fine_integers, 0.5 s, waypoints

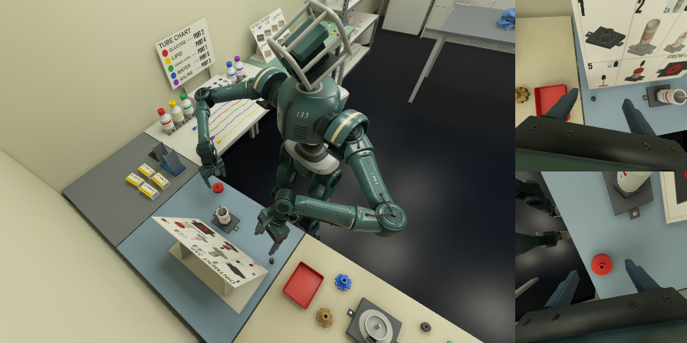R 441 -179 108, 1 5 -100, 99 12 1, 84. L 486 259 222, 43 -3 -90, -10 -100 -1, 80. Base. Camera 664 555 1060, -33 -53 -78, -78 62 -8
44149,-17886,10764,-20682,-23253,-676,8358,48607,25858,22177,30475,-1489,6907,8002,0,0,0

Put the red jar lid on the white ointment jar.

43466,-20444,7925,-18217,-25738,-40,8357,48611,25873,22139,30479,-1489,6904,8002,16,-1,-4
